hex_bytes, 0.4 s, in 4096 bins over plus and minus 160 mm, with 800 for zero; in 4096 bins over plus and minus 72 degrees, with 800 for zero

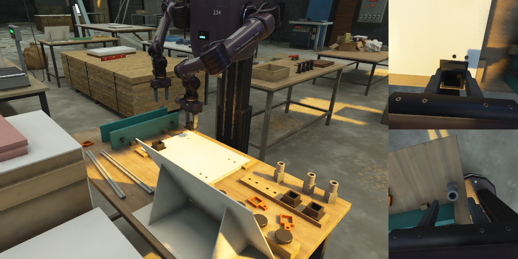R -186 498 1513, 1 100 0, 82 0 57, 56. L -10 534 1226, 0 100 0, -67 0 74, 41. Base. Camera 625, 0 42 91, 100 -1 0

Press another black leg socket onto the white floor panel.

7F98027FD8008008007DD7E7890803800800800B77800800800
